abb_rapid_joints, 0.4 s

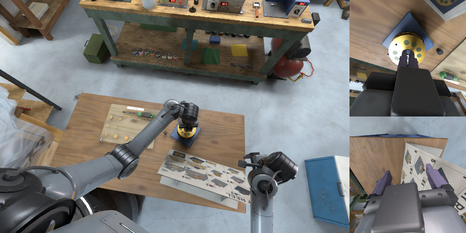R joints 1 16 -19 113 40 -114 40, 402 -246 199, 0 0 -100, -86 -52 0, 94. L joints 18 -3 -10 72 -62 -90 -74, 475 92 94, 0 -1 -100, -54 84 -1, 8. Torso joints 654. Base. Camera 210 27 912, 33 18 -93, 47 -88 0
T_ROB_R: MoveAbsJ [1.0,15.5,-18.6,112.5,40.4,-113.7,40.0], vmax, fine, tool0;
T_ROB_R: g_MoveTo 94.0;
T_ROB_L: MoveAbsJ [17.8,-3.3,-10.1,72.0,-62.3,-89.6,-74.2], vmax, fine, tool0;
T_ROB_L: g_MoveTo 7.9;
Set_torso [653.7];
Set_base [0.0,0.0,0.0];

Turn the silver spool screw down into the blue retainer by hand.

T_ROB_L: MoveAbsJ [17.8,-3.2,-10.3,72.0,-62.5,-89.3,-74.4], vmax, fine, tool0;
T_ROB_L: g_MoveTo 0.0;
Set_base [0.1,0.0,0.0];
